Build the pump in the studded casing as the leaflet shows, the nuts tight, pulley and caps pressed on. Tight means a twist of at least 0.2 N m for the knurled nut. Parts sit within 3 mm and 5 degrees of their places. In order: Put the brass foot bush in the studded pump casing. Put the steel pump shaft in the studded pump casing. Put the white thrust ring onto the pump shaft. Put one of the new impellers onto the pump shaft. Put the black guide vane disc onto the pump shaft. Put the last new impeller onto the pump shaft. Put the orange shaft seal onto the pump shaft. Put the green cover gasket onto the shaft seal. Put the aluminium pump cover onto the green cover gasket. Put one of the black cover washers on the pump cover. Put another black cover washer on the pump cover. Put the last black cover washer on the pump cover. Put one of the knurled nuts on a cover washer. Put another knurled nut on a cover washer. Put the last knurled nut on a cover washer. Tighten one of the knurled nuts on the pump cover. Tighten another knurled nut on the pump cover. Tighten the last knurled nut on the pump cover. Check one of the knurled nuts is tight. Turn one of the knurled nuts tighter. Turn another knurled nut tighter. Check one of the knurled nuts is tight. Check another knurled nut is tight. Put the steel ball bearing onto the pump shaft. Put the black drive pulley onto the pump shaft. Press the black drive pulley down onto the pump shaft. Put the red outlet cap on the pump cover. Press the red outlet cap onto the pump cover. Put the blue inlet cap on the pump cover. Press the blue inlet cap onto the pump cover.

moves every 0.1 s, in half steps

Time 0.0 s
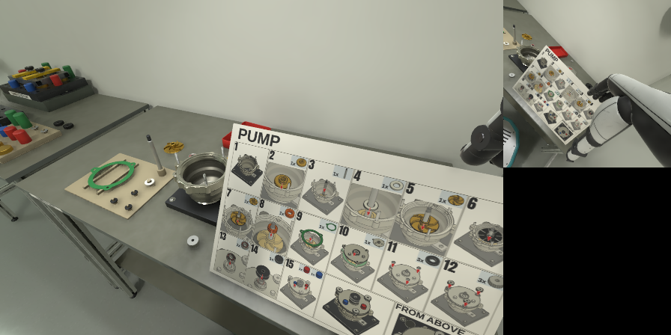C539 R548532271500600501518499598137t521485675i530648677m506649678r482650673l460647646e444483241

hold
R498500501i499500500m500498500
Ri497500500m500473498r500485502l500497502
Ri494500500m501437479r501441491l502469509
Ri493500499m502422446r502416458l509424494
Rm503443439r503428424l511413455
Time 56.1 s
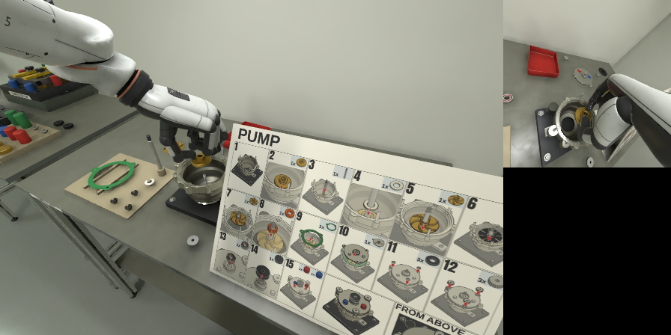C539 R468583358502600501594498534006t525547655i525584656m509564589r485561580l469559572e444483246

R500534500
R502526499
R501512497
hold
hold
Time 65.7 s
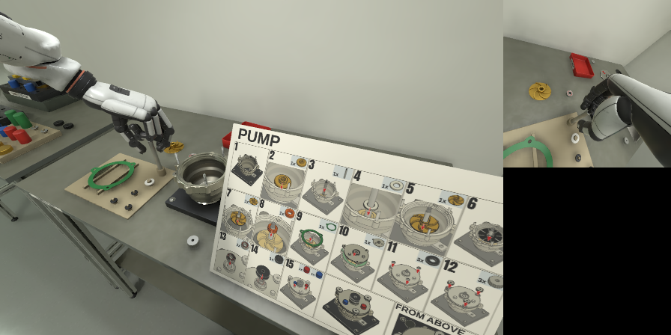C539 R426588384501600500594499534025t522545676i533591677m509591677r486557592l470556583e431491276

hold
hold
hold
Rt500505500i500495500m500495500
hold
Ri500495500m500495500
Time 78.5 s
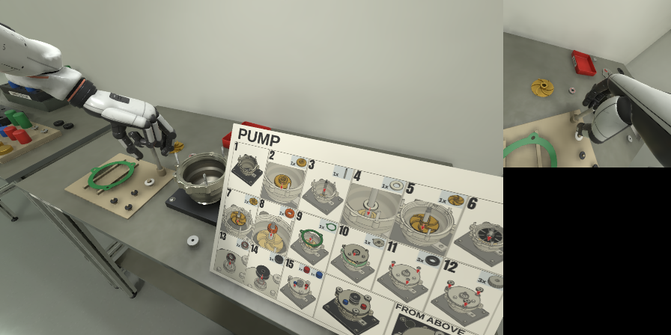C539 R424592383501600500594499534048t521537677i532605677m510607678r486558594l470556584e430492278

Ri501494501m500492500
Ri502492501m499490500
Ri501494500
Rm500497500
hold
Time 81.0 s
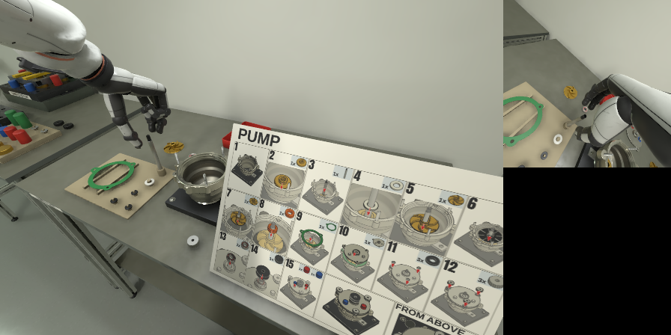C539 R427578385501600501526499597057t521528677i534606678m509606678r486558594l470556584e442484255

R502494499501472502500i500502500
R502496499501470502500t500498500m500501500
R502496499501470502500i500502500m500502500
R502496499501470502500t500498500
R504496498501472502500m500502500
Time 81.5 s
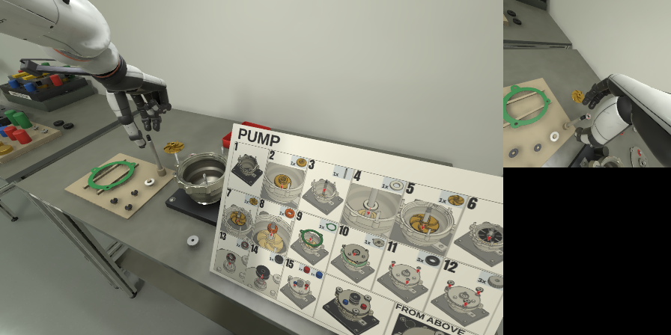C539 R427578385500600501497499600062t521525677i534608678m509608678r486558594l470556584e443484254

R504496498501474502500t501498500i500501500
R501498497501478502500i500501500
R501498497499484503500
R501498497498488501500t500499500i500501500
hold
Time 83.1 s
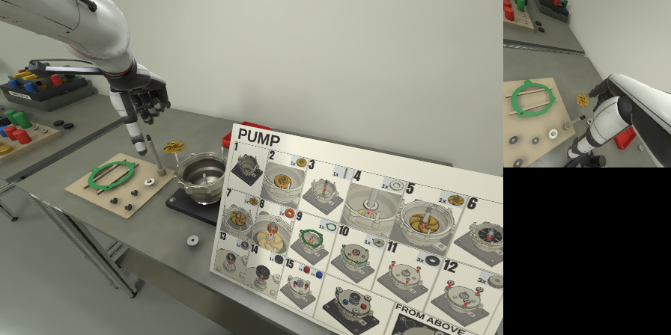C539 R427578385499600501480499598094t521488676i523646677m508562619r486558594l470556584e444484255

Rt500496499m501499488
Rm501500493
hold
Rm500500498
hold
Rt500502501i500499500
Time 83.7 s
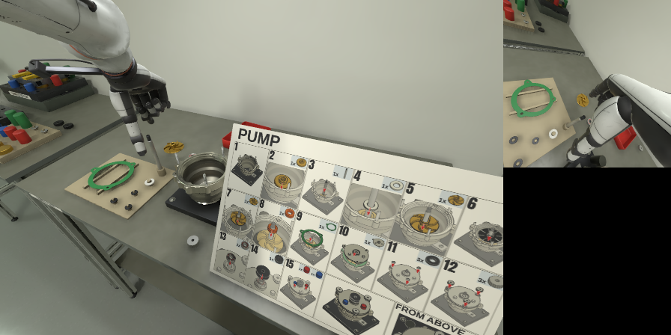C539 R427578385499600501480499598099t521484675i521647677m509562606r486558594l470556584e444484255

Rt500503501i500496501m500500499r500500499
Rt500502501i500498501m500501500r500499500
Rt500506501i500499500m500501500
R504500498m500500501
Rt500510502i500491502m500499499r500500499l500500499
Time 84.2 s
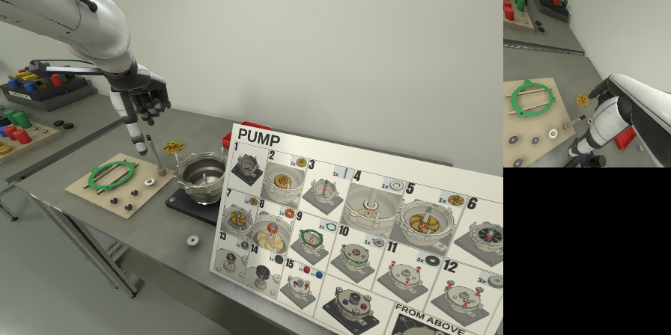C539 R427578385499600501480499598089t521492677i522641678m509562606r486557594l470556584e444484255

Rt500501500i500499500m500499500r500501500l500500501
R501498497t500507501i500494501m500500498r500501498l500500499
Rt500498499i500503498m500500501r500500501l500500501
Rt500502499i500499499
Rt500501499i500500499m500500501r500500501
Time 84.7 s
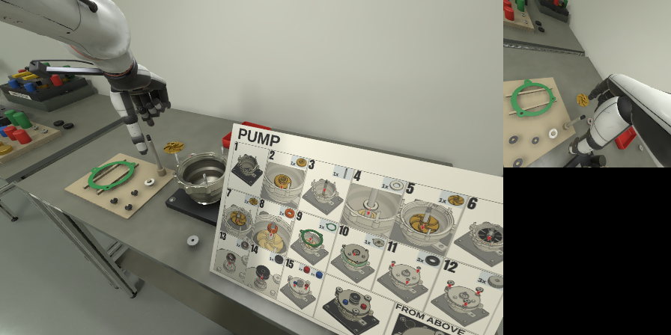C539 R427578385499600501480499598082t522496677i522637678m509562606r486557594l470556585e444484255

Rt500504500i500496500
Rt500505501i500494501m500500499r500500499
Rt500517502i500483502m500500496r500500496l501500497
Rt500502500i500498500m500501500r500500499l501500500
Rt500509500i500492500m500500498r500500498l500500498
Rt500492498i500509498m500500502r500500502l500500502
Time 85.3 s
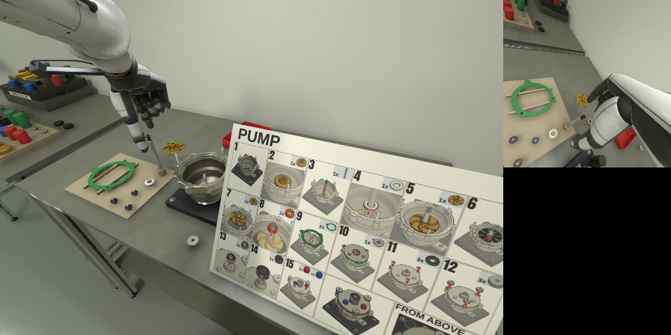C539 R427578385499600501480499598067t521506678i522626679m509562604r486557592l470556584e444484255

Rt500494499r500500502l500500501
R502500499t500499499i500501499m500500502
Rt500504500i500496500
R501502497t500513501i500488501m500500497r500500497l500500498
R501502497t500503500i500497500m500500501r499500500l501500500
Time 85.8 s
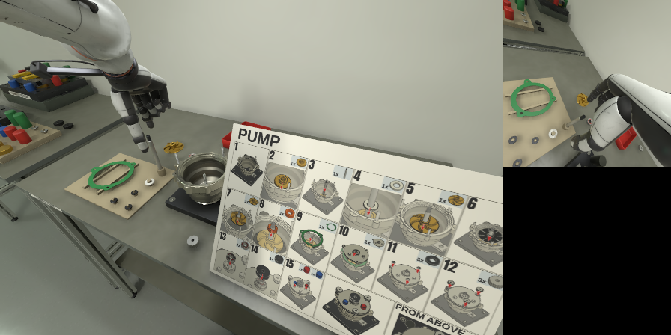C539 R427578385499600501480499598065t522508677i522625678m509562605r486557593l470556584e444484255

R501502497t500506500i500493500m500500501r500500501
R501502497t500508499i500491499r500500502l500500501
R501504497t500510500i500489500
R501506497t500510500i500488500
R502510499t500510500i500488500
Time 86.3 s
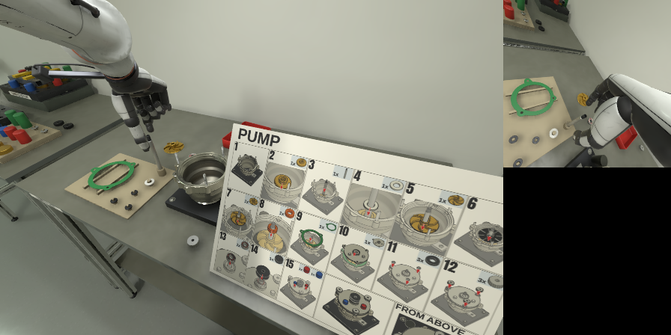C539 R427580385499600501480499598045t522520677i522611678m509562606r486557594l470555585e444484255

R502512499t500509500i500488500
R501510497t500509500i500488500
R501508497t500510500i500490500
Rt500511500i500495500
Rt500503499i500496499m500500499
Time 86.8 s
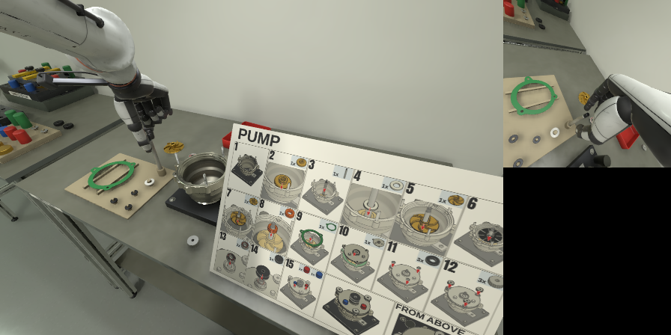C539 R427583385499600501480499598022t522535677i522595678m509562606r486557594l470555585e444484256

Rt500511497i501486496m500500497r500501497l501500498
Rt499502500i499499500m499500500r500501500l501500500
Rt500507499i500496499m500500499r500500499l500500499
Rt502515497i502489497m500500497r500500497l500501497
R502502499t500498501i499503501m500500501r500500501l500500501
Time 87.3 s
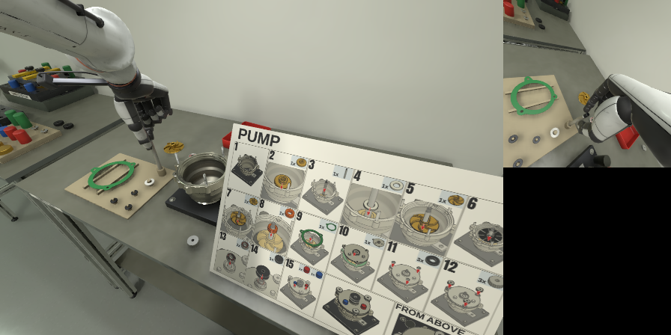C539 R427583385499600501480499598008t522545675i523586676m509562603r486557592l470556583e444484256

R502504499t500499501i500501501m500500501r499500500l501500500
R502508499t499501500i499499500m500500497r500501497l500500498
R502510499t500498501i499503501m500500501r500500501l500500501
R502514499t500499501i499503501
R502514499t499496502i499506502m500500503r500500503
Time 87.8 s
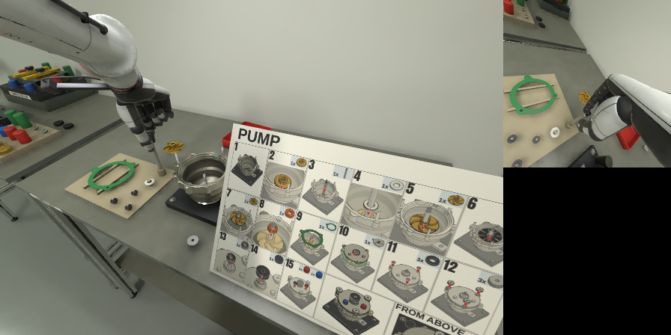C539 R427585386500600501480499598009t522544676i522588678m509562604r486557593l470556584e444484257

R502512499i500501500m500500501r500500501
R502508499m500500501
hold
hold
R501498497
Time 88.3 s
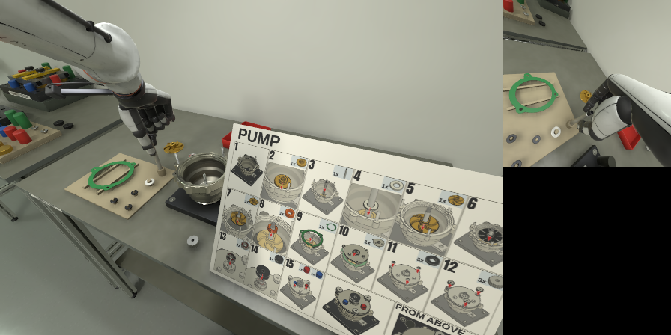C539 R427588386499600501480499598011t521543677i522589678m509562606r486557593l470556585e444484258

hold
hold
Rt500507500i500497501
hold
Rt500507499i500496500
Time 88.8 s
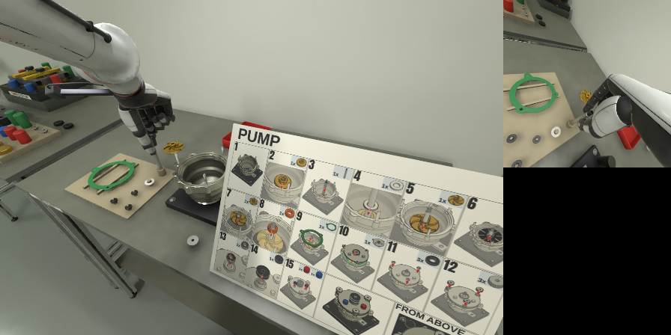C539 R427588386499600501480499598004t521549677i522587679m509562606r486557593l470556585e444484258

Rt500506500i500494500
Rt500506500i500494500
Ri500495500
Rt501504498i501495498
Rt501512495i502487495m500500496r500500497l501500497
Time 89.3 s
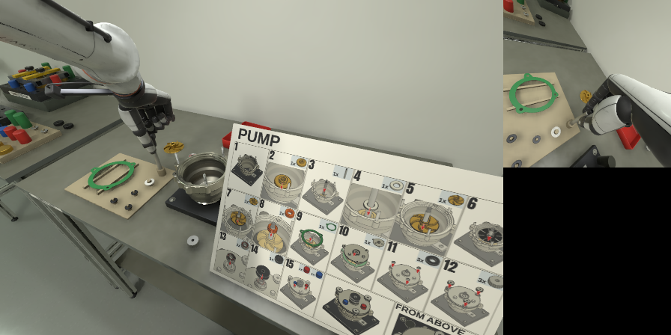C539 R427588386499600501480499598000t521553677i522582678m509562606r486557593l470556585e444484258

Rt502520492i503480492m500499495r500500496
Rt502523492i504478492r500500496l501501496
Rm500500495r500500496l501501496
Rm500500495r500500496
Rr500501496l501501497
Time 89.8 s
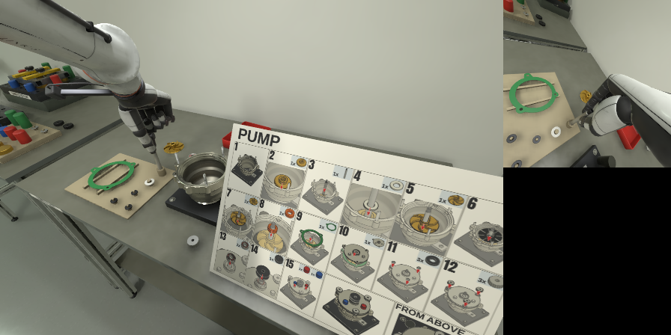C539 R427588386499600501480499598000t521554676i523581678m509562598r486557587l470557579e444484258

Rm500500496r500501496l500501497
Rm500500496r500501496l500501497
hold
Rt503522492m500500496r499501496l500501497
R501496497
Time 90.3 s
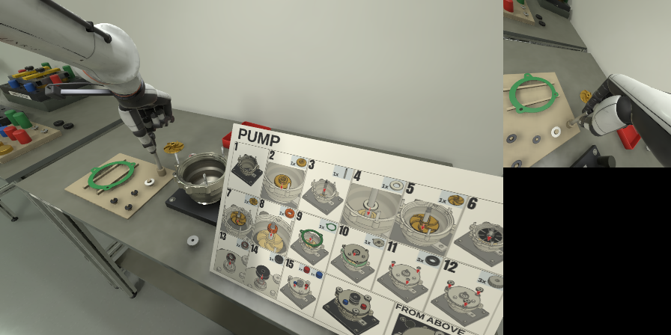C539 R427588386499600501480499598000t521554676i523581678m509562592r486559582l470558574e444484258

R501492497m500501497r499501497l500501498
R501488497m500502498r500502498l500501499
R502484499
R502484499
R502484499
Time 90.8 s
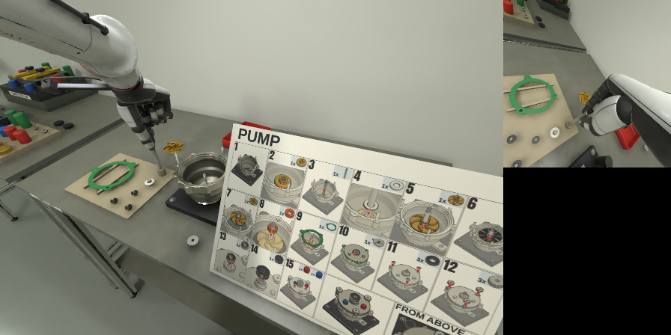C539 R427585386499600501480499598000t521554676i523581678m509564590r486560579l469560572e444484257

R501488497
hold
hold
hold
R501488497
R502476499
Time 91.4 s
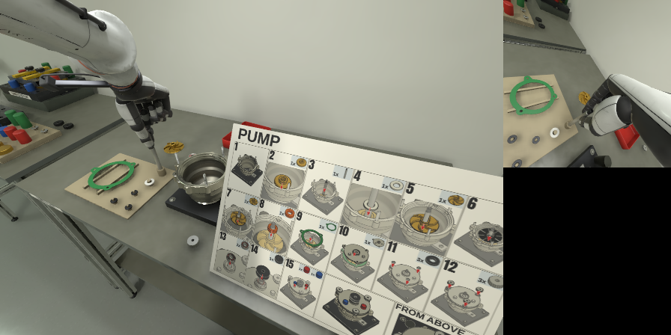C539 R427583386499600501480499598000t521554676i523581678m509564590r486560579l469560572e444484256

R503460501
R503446501
R504432495
R508422494
R512420489
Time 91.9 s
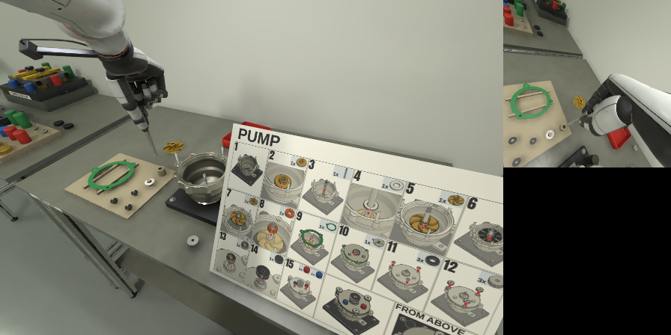C539 R428568385499600502480498598000t521554676i523581678m509564590r486560579l469560572e444483252

R516426487
R520442485
R525456483
R535470475
R543476466
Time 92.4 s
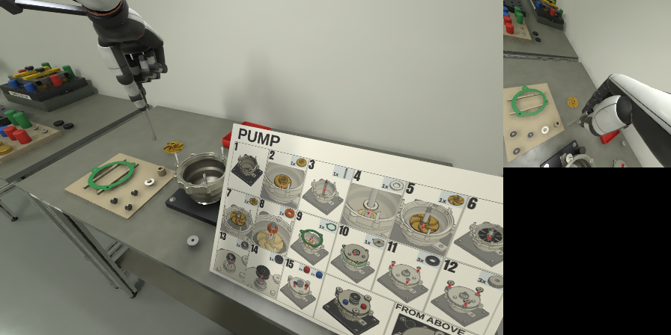C539 R433554382499600502480498598000t521554676i523581678m509564590r486560579l469560572e445483246

R552482457
R559484452
R562486450
R561492453
R563500456
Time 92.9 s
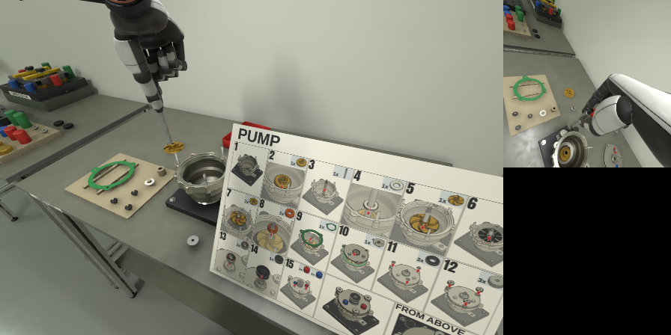C539 R450550369499600502480498598000t521554676i523581678m509564590r486560579l469560572e444483234

R567506459
R565512460t504522492m500500499r499501500
R561516462
R552522466
R543528474
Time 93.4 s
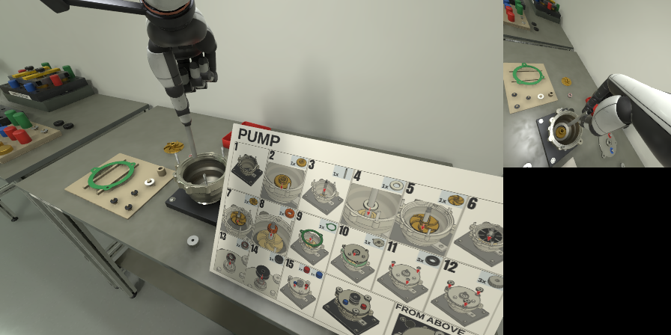C539 R466554358499600502480498598000t522554676i523581678m509564589r485561580l469560573e440484230

R529546483
R520562487
R510562493
R504550498
R500536500
